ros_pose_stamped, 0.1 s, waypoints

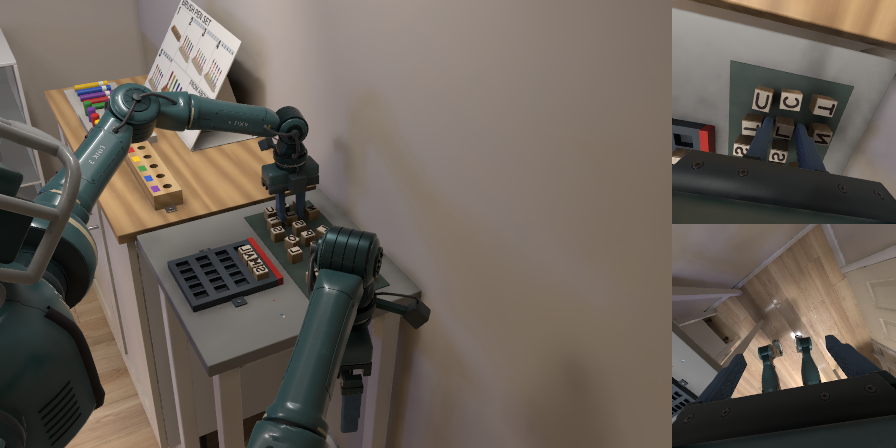R 478 -65 169, 0 0 -100, 0 -100 0, 110. L 468 556 26, 0 0 -100, 94 33 0, 31. Base. Camera 359 -667 837, 14 82 -56, 99 -14 3
right_pose: {position: {x: 0.4780, y: -0.0645, z: 0.1690}, orientation: {x: -1.000, y: 0.000, z: 0.000, w: 0.000}}
right_gripper: {position: 0.1100}
left_pose: {position: {x: 0.4681, y: 0.5560, z: 0.0262}, orientation: {x: -0.580, y: -0.815, z: -0.001, w: 0.000}}
left_gripper: {position: 0.0309}
base: {forward: 0.0000, left: 0.0000, turn_left: 0.000}

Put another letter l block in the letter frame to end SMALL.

right_pose: {position: {x: 0.4780, y: -0.0645, z: 0.1691}, orientation: {x: -1.000, y: 0.000, z: 0.000, w: 0.000}}
left_gripper: {position: 0.0121}
base: {forward: 0.0006, left: -0.0002, turn_left: -0.001}
